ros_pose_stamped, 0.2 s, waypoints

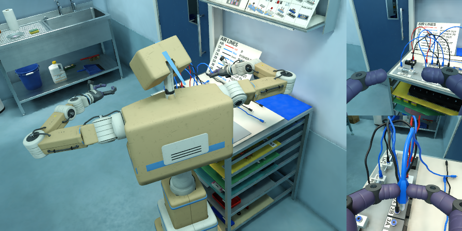R 514 -393 278, 82 40 -41, 44 -90 1, 6, tips 0 -13 130, 0 10 131. L 479 201 378, 64 -76 -9, -77 -64 0, 40, tips 0 28 130, 0 -28 131. Base. Camera -987 252 1157, 79 -20 -58, -31 -94 -10
right_pose: {position: {x: 0.5135, y: -0.3931, z: 0.2775}, orientation: {x: -0.817, y: -0.190, z: -0.531, w: 0.120}}
right_gripper: {position: 0.0057}
right_thumb: {thumb_x: 0.0000, thumb_y: -0.0126, thumb_z: 0.1295}
right_index: {index_x: 0.0000, index_y: 0.0097, index_z: 0.1307}
left_pose: {position: {x: 0.4787, y: 0.2014, z: 0.3779}, orientation: {x: 0.669, y: -0.313, z: 0.611, w: 0.286}}
left_gripper: {position: 0.0398}
left_thumb: {thumb_x: 0.0000, thumb_y: 0.0283, thumb_z: 0.1301}
left_index: {index_x: 0.0000, index_y: -0.0281, index_z: 0.1308}
base: {forward: 0.0000, left: 0.0000, turn_left: 0.000}

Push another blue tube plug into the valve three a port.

right_pose: {position: {x: 0.5182, y: -0.3846, z: 0.2770}, orientation: {x: -0.814, y: -0.167, z: -0.546, w: 0.110}}
right_gripper: {position: 0.0000}
right_thumb: {thumb_x: 0.0000, thumb_y: -0.0015, thumb_z: 0.1227}
right_index: {index_x: 0.0000, index_y: -0.0089, index_z: 0.1181}
left_pose: {position: {x: 0.4786, y: 0.2014, z: 0.3778}, orientation: {x: 0.669, y: -0.312, z: 0.611, w: 0.286}}
left_gripper: {position: 0.0400}
left_thumb: {thumb_x: 0.0000, thumb_y: 0.0287, thumb_z: 0.1303}
left_index: {index_x: 0.0000, index_y: -0.0282, index_z: 0.1307}
base: {forward: -0.0001, left: 0.0000, turn_left: 0.000}
